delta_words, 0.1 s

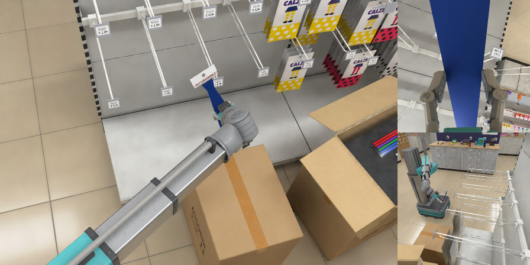R 144 1110 787, -20 65 73, -82 30 -49, 42. Camera 2102, 6 84 53, 100 -7 0

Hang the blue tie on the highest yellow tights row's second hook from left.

R left 11 up 28 away 4 tipaway 6 cw 6 tipleft 14 close 9
